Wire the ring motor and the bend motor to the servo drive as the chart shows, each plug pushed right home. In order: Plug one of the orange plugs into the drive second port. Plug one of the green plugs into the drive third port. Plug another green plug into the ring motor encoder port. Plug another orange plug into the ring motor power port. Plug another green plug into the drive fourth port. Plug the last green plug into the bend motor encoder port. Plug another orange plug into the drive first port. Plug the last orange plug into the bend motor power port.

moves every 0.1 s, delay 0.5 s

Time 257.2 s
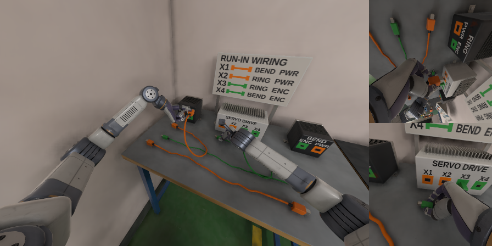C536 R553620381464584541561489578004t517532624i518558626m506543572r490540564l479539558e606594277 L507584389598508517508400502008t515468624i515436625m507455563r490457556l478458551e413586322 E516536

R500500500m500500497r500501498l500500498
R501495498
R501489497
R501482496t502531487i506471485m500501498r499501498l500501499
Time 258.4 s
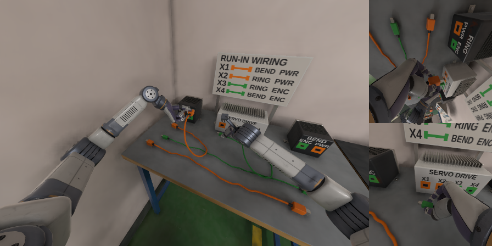C536 R554611378464584541561488578005t516531625i516559626m506545562r490541556l479541551e608591276 L507584389598508517508400502008t515468624i515436625m507455563r490457556l478458551e413586322 E516536

R506488491496508513500
R506489491496508512500
R506490491496508512500
R506491491496508513500
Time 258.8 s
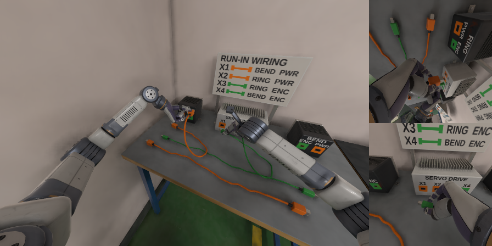C536 R554603375459581541566495575005t516531625i516559626m506545562r490543556l478541551e610588276 L507584389598508517508400502008t515468624i515436625m507455563r490457556l478458551e413586322 E516536

R506491492496508513500
R506492492496508512500
R505493492496508512500
R505494491496508513500
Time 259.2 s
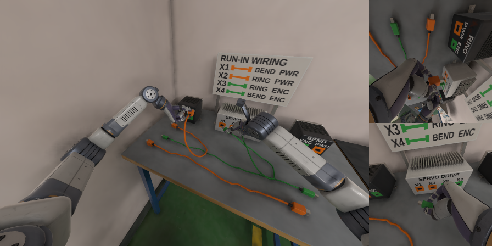C536 R557598371450576542574512567005t516531625i516559626m506545562r490543556l478541551e612589274 L507584389598508517508400502008t515468624i515436625m507455563r490457556l478458551e413586322 E516536

R506494491496508513500
R507494492496508512500e505501495
R507494493496508512500
R506494493496508513500
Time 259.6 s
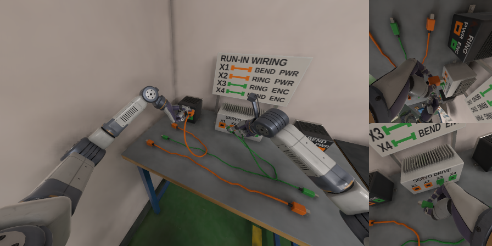C536 R559594368442568545577529557005t516531625i516559626m506545562r490543556l478541551e613590272 L507584389598508517508400502008t515468624i515436625m507455563r490457556l478458551e413586322 E516536

R505494493496508513500
R506495493496508512500
R506495492496508512500t503520493i503482493m500500501l500501500
R506495492496508513500
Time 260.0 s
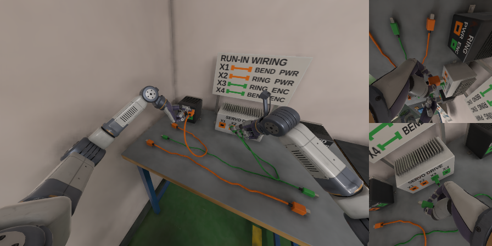C536 R561591365436560548577545546005t516531625i516559626m506545562r490543556l478541551e614591270 L506584389598508517508400502008t515468624i515436625m507455563r490457556l478458551e413586322 E516536

R506495492496508513500
R506495492497508512500
R506495492497509512500
R506494493496508512500
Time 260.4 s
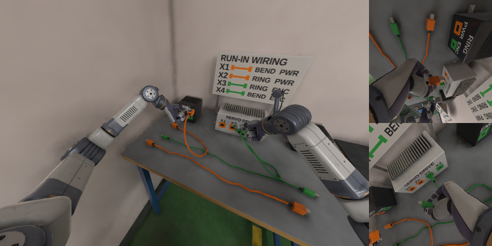C536 R563588362432551553572560534005t516531625i516559626m506545562r490543556l478541551e615592268 L507584389598508517508400502008t515468624i515436625m507455563r490457556l478458551e413586322 E516536

R507494493496508513500
R507495493496508513500
R506496492496508513500
R506496493496508513500
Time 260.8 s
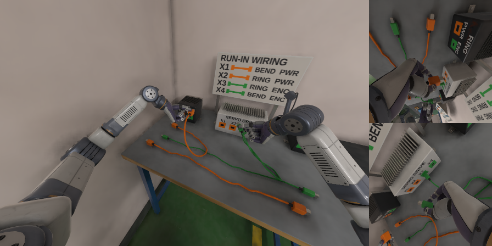C536 R565586359430541559563574523005t517532625i516559626m506545563r490543555l478542551e616595266 L507584389598508517508400502008t515468624i515436625m507455563r490457556l478458551e413586322 E516536

R506497493496508512500e502504492
R506496493497508512500
R506496493497508513500
R506497494496508513500
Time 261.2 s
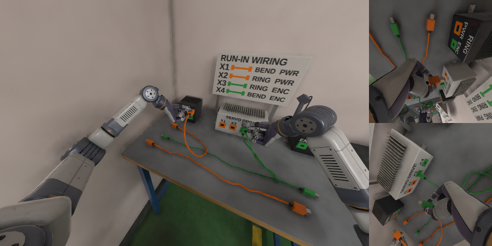C536 R568583356431532565551585512005t517532625i516559626m506545563r490543556l478542551e616597263 L507584389598508517508400502008t515468624i515436625m507455563r490457556l478458551e413586322 E516536

R506497495496508512500
R505498495497507511500
R505498495497506510500
R505499495497506509500
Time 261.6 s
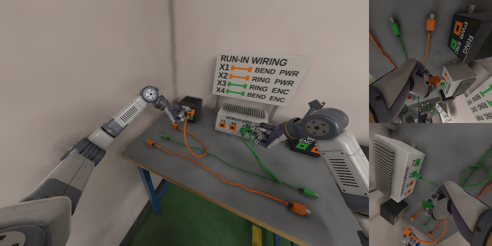C536 R571582353434523571536593503005t517532625i516559626m506545563r490543556l478542551e617599260 L507584389598508517508400502008t515468624i515436625m507455563r490457556l478458551e413586322 E516536

R504499496498505508500
R503499497498505507500
R503499498498504506500 Lt506464483
R503499498499503505500
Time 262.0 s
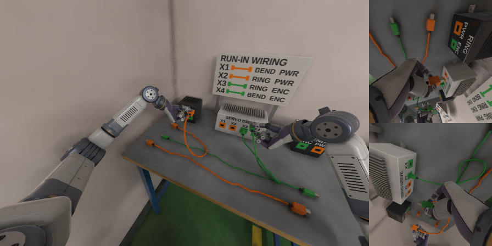C536 R573581351439516577520598495005t517532625i516559626m506545563r490543556l478542551e617602258 L507584389598508517508400502008t515468624i515436625m507455563r490457556l478458551e413586322 E516536

R502500498499502503500e494507500
hold
hold
R500500500500500501500
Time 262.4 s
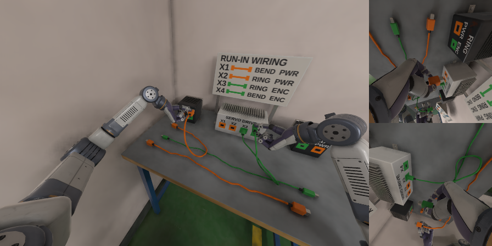C536 R575580350443512581509599491005t517532625i516559626m506545563r490543556l478542551e616604256 L507584389598508517508400502008t515468624i515436625m507455563r490457556l478458551e413586322 E516536

hold
hold
L502500499
L505501498
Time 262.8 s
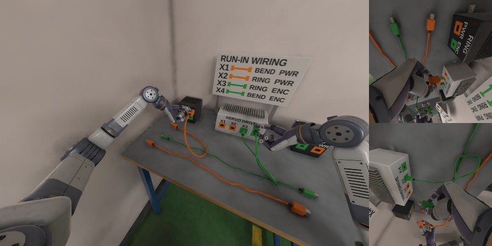C536 R576580350444511582505599490005t517532625i516559626m506545563r490543556l478542551e615606256 L507584389598508517508400502008t516468624i515436625m507455563r490457556l478458551e413586322 E516536

L509501496
L512502494
L516503493
L518504492
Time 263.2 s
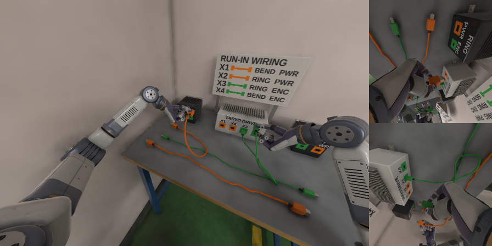C536 R576580350444511582504599490005t517532625i516559626m506545563r490543556l478542551e615606256 L507584389598508517508400502008t516468624i515436625m507455563r490457556l478458551e413586322 E516536

L519505492
L519506492
L520506493501501500500
L521506493
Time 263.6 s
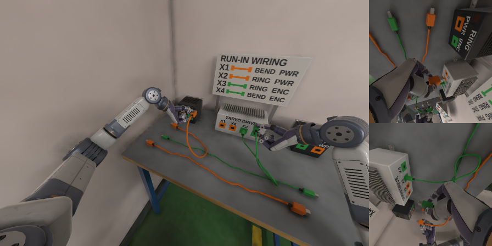C536 R576580350444511582504599490005t517532625i516559626m506545563r490543556l478542551e615606256 L510585388598508517508400502008t516468624i515436625m507455563r490457556l478458551e414587323 E516536

L521507493
L520508493t504464483
L519508494
L519508495
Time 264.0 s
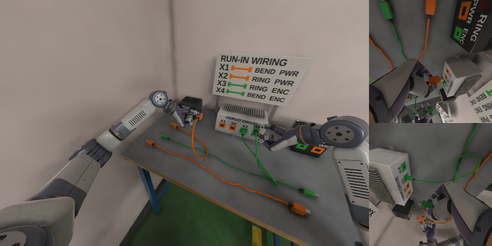C536 R576580350444511582504599490005t517532625i516559626m506545563r490543556l478542551e615606256 L518587384598508517508400501008t516468624i515436625m507455563r490457556l478458551e418588323 E516536

L520508495
L520508495
L520508495
L519509494
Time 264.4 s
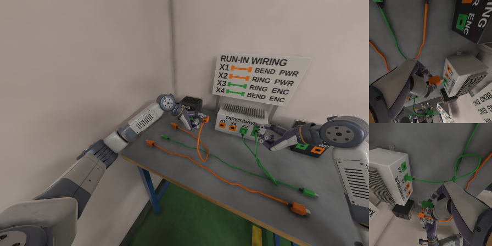C536 R576580350444511582504599490005t517532625i516559626m506545563r490543556l478542551e615606256 L526590382598508516508400501008t516468624i515436625m507455563r490457556l478458551e423590324 E516536

L518509495501500501500
L518509495
L518509496
L518511495
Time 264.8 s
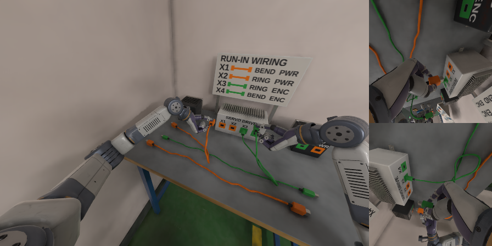C536 R576580350444511582504599490005t517532625i516559626m506545563r490543556l478542551e615606256 L534593380598508516508400501008t516468624i515436625m507455563r490457556l478458551e428592325 E516536

Rt504520493 L518511495
L518512496
L518514498
L519516498t503464483
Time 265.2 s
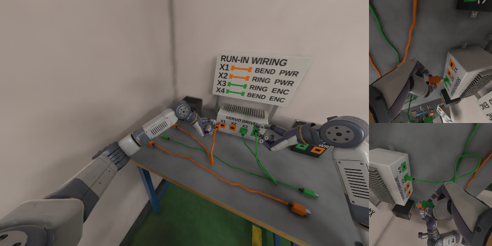C536 R576580350444511582504599490005t517532625i516559626m506545563r490543556l478542551e615606256 L542597378598509516509400500008t516468624i515436625m507455563r490457556l478458551e433594325 E516536

L518516499
Rt501519493 L516514500e512502500
L515513503
L514511505
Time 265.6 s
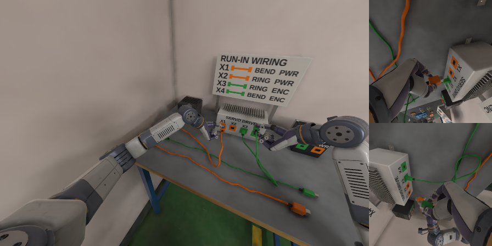C536 R576580350444511582504599490005t518532625i516559626m506545563r490543556l478542551e615606256 L549602376598509516509400500008t516468624i515436625m507455563r490457556l478458551e438596325 E516536

L513509507
L511506510
L510503511
L507501511
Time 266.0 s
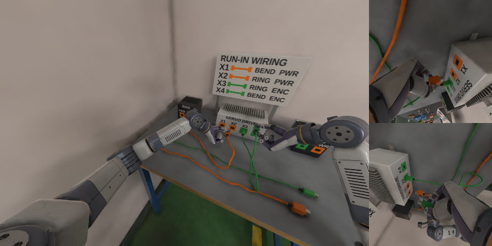C536 R576580350444511582504599490005t519532624i516559626m506545563r490543556l478542551e615606256 L556608376598509516509400500008t515468624i515436625m507455563r490457556l478458551e444598325 E516536

L505500510
L503500508
L502500505
hold
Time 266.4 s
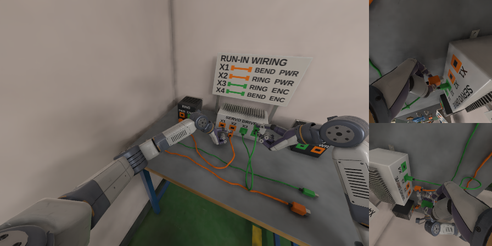C536 R576580350444511582504599490005t518532624i516559626m506545563r490543556l478542551e615606256 L562611379598509516509400500008t515468624i515436625m507455563r490457556l478458551e450598325 E516536

Rt500519494
hold
hold
hold
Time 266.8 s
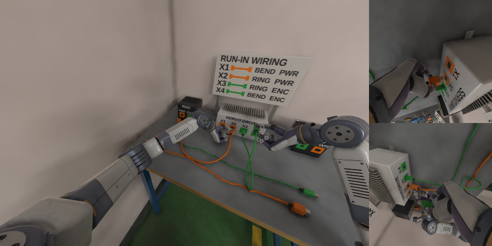C536 R576580350444511582504599490005t518532624i516559626m506545563r490543556l478542551e615606256 L564611383598509516509400500008t515468624i515436625m507455563r490457556l478458551e454596325 E516536

L500500500499501499500
hold
L500501501
L500501501499500499500
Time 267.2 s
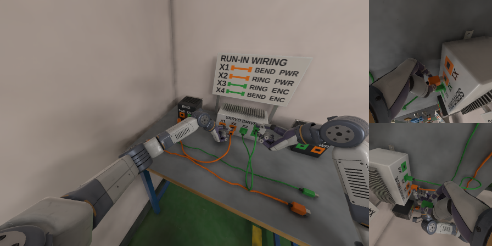C536 R576580350444511582504599490005t518532624i516559626m506545563r490543556l478542551e615606256 L564611383598509516509400500008t515468624i515436625m507455563r490457556l478458551e455596325 E516536

L500500502499500498500
L501500502499501498500
L501500502
L501500503
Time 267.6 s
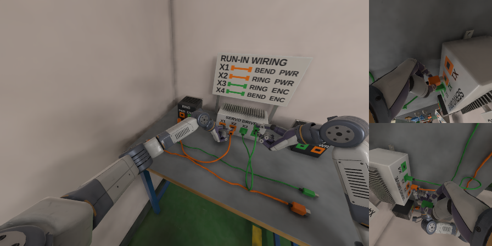C536 R576580350444511582504599490005t517532624i516559626m506545563r490543556l478542551e615606256 L564611383599508515508400500008t515468624i515436625m507455563r490457556l478458551e455596325 E516536

L502499503
L502499504
L503499504
L502500505
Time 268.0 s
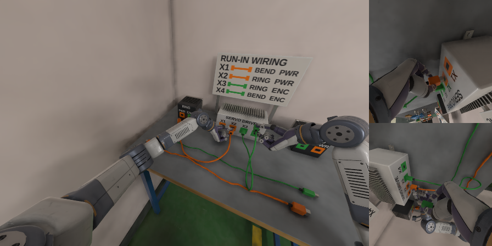C536 R576580350444511582504599490005t517532624i516559626m506545563r490543556l478542551e615606256 L564612384599506514506400502008t515468624i515436625m507455563r490457556l478458551e456596325 E516536

L502500504
L502499504
hold
hold
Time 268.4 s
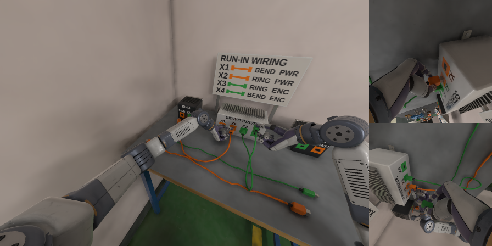C536 R576580350444511582504599490005t517532624i516559626m506545563r490543556l478542551e615606256 L565611385599506514506400502008t515468624i515436625m507455563r490457556l478458551e457595325 E516536

hold
hold
hold
hold
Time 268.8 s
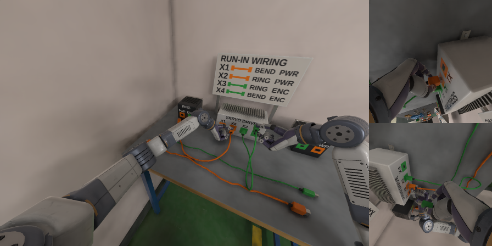C536 R576580350444511582504599490005t517532624i516559626m506545563r490543556l478542551e615606256 L565612387599506514506400502007t513468624i515436625m507455563r490457556l478458551e459595326 E516536

L501499502
L502499504
L503499504
L503499504
L503500505
L504500506
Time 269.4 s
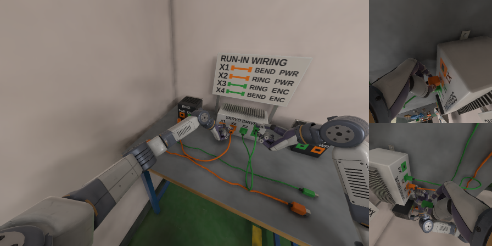C536 R576580350444511582504599490005t517532624i516559626m506545563r490543556l478542551e615606256 L565612387599506514506400502007t513468624i515436625m507455563r490457556l478458551e459594326 E516536

L504499506
L505499507t508465483
L505499508
L505499508
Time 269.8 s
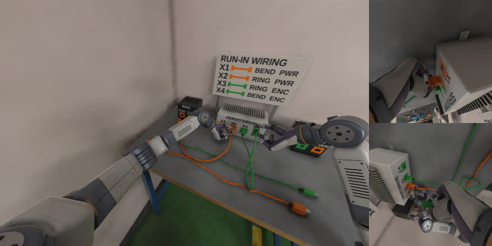C536 R576580350444511582504599490005t517532624i516559626m506545563r490543556l478542551e615606256 L566612388599506514506400502007t513468624i515436625m507455563r490457556l478458551e460594326 E516536

L505500508
L505500507
L504500508
L505500508
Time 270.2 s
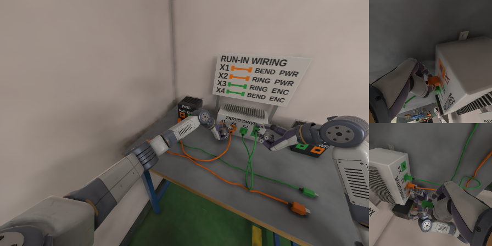C536 R576580350444511582504599490005t517532624i516559626m506545563r490543556l478542551e615606256 L566612388599506513506400502007t512467624i515436625m507455563r490457556l478458551e461594326 E516536

hold
hold
Rt500519494
hold
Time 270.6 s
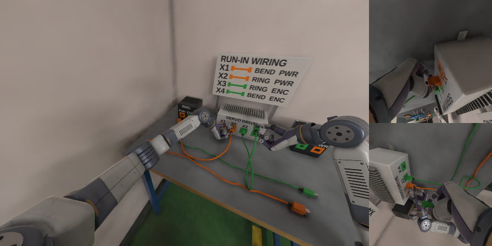C536 R576580350444511582504599490005t517532624i516559626m506545563r490543556l478542551e615606257 L567612389599506513506400502007t512468624i515436625m507455563r490457556l478458551e462593327 E516536

hold
L504500505
L503500504
L502500502
L502500501
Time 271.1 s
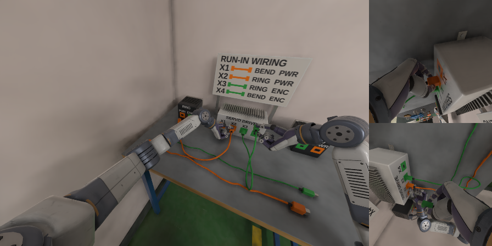C536 R576580350444511582504599490005t517532624i516559626m506545563r490543556l478542551e615606257 L567612390599506513506400503007t512467624i515436625m507455563r490457556l478458551e463593327 E516536

L501500500
L500500499t506464483i507535483
L500500498
L500500497
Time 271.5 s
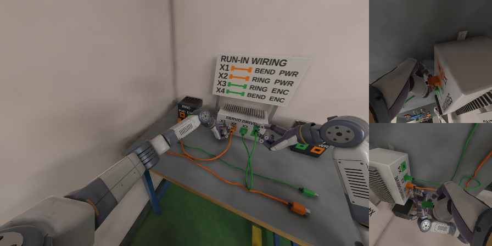C536 R576580350444511582504599490005t516532625i516559626m506545563r490543556l478542551e615606256 L567612389599506513506400502007t512468624i515436625m507455563r490457556l478458551e462593326 E516536

L500500497500500500500
hold
hold
hold
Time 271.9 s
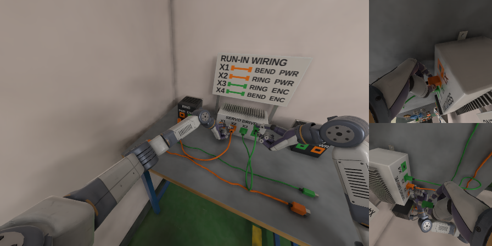C536 R576580350444511582504599490005t516532625i516559626m506545563r490543556l478542551e615606256 L566612388599506514506400502007t513468624i515436625m507455563r490457556l478458551e461594326 E516536

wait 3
L500501499t502481493i503519493
L500501500t499500500i500501500
Lt500502500i500498500
Lt500503500i500496500
Lt501511500i500490500m500501503r500501502l500501501
Lt501512500i500490500m500500506r500502505l501503503
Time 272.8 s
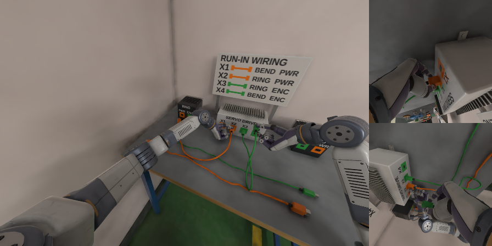C536 R576580350444511582504599490005t516532625i516559626m506545563r490543556l478542551e615606256 L566612388599506514506400502008t514468624i515436625m507455563r490457556l478458551e460594325 E516536

Rt502519494 Lt501507500i500496500m500500506r500501504l501502505
Li500501500m500500506r500503504
Lt501499500m500501505r500502504l500500502
L497499500l500499503
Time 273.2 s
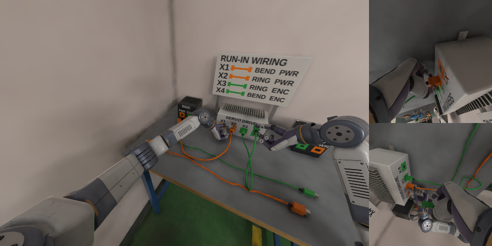C536 R576580350444511582504599490005t516532625i516559626m506545563r490543556l478542551e615606256 L566612388599506514506400502013t513472624i515432625m507455563r490457556l478458551e460594326 E516536

L491499499m500500502r500500502
L485499498r500500502l500500502
L481498496l500500501e478503501
L478495496501501500500
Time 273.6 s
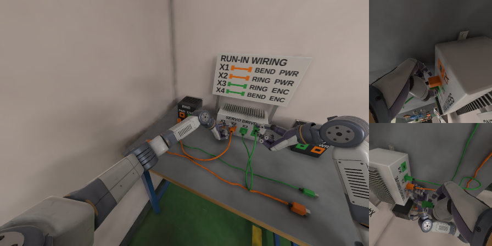C536 R576580350444511582504599490005t516532625i516559626m506545563r490543556l478542551e615606256 L566612388599506514506400502025t514481624i515426625m507456571r490460562l479461555e460594326 E516536

L476492496504502500500r500499501l501500501
L474486497506504501500l501501501
L472479497509506501500
L473476499511508501500
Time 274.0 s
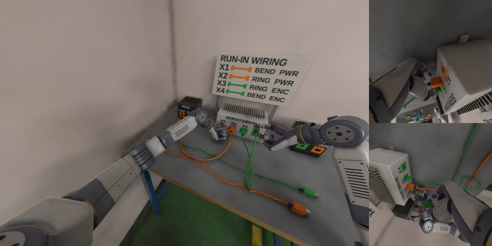C536 R576580350444511582504599490005t516532625i516559626m506545563r490543556l478542551e615606256 L562612387599506514506400502024t515480624i515427625m507456574r490460565l478460558e457595326 E516536

L476479500513509502500
L480483501514510503500
L483487501514511503500
L485489502515511503500
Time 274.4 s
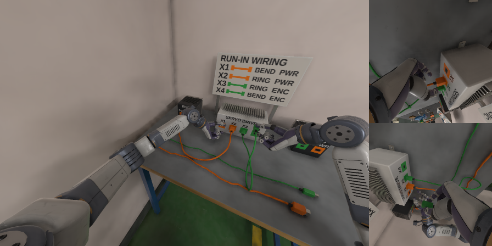C536 R576580350444511582504599490005t516532625i516559626m506545563r490543556l478542551e615606256 L552607386599506511507400496024t515480624i515427625m507456574r490460566l479461559e447596326 E516536

L486490503515510503500
Rt503519494 L487490502515510503500
L488490502515510503500
L489491502516511503500
